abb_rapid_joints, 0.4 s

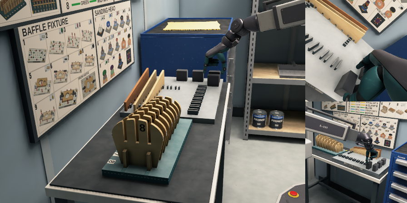R joints 34 73 55 25 -42 -42, 585 -284 94, 0 0 -100, 99 -11 0, 41, tips 15 6 122, 15 89 122, 6 36 86, -8 31 78, -18 32 70. Torso joints 687. Base. Camera 625 1204 518, 16 -92 -36, -99 -15 -4
MoveAbsJ [34.1,72.9,55.2,24.7,-42.0,-41.8], vmax, fine, tool0;
g_MoveTo 41.2;
Set_thumb [14.8,6.3,122.1];
Set_index [15.3,88.9,122.3];
Set_middle [6.2,36.2,86.3];
Set_ring [-8.3,31.0,77.9];
Set_little [-18.4,32.1,70.3];
Set_torso [687.0];
Set_base [0.0,0.0,0.0];

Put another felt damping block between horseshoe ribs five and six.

MoveAbsJ [34.3,71.4,59.1,25.5,-40.7,-42.9], vmax, fine, tool0;
g_MoveTo 40.8;
Set_thumb [15.0,6.0,122.2];
Set_index [15.3,88.9,122.0];
Set_middle [5.9,35.8,85.6];
Set_ring [-8.3,30.9,77.6];
Set_little [-18.1,32.4,70.7];
Set_base [0.1,0.0,0.0];
